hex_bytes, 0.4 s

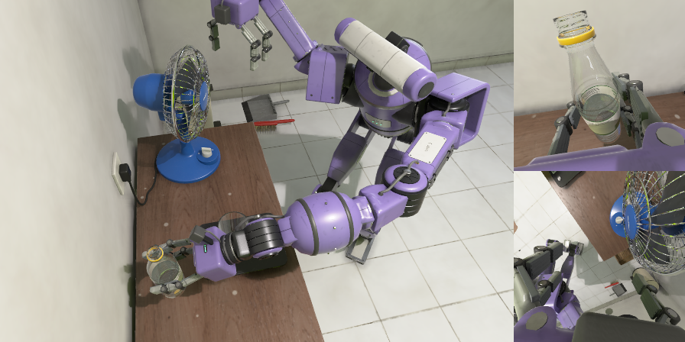R -52 501 865, 0 100 0, -84 0 54, 128. L -212 729 363, -91 40 -10, -17 -13 98, 58. Camera 1662, 0 74 67, 100 0 0

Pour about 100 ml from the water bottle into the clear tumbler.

800800800800800800000838C055905DA76F505B22
